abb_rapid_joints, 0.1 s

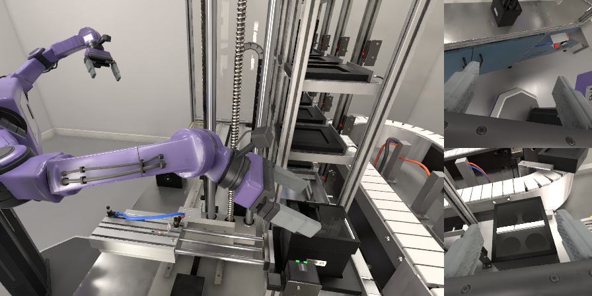R joints 128 83 62 52 55 42 12, 522 -868 291, 64 -65 -40, -71 -70 0, 94. L joints 124 57 86 109 122 78 -38, 424 71 362, 0 -75 -67, -94 -23 26, 94. Torso joints 678. Camera 231 -1006 560, 54 69 -49, 80 -60 2
T_ROB_R: MoveAbsJ [127.8,83.3,61.9,52.3,55.5,42.1,11.7], vmax, fine, tool0;
T_ROB_R: g_MoveTo 94.0;
T_ROB_L: MoveAbsJ [124.2,56.9,85.7,109.4,121.5,78.2,-38.0], vmax, fine, tool0;
T_ROB_L: g_MoveTo 94.0;
Set_torso [677.9];

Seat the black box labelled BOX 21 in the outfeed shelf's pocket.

T_ROB_R: MoveAbsJ [135.8,90.6,65.6,65.0,42.2,54.3,9.9], vmax, fine, tool0;
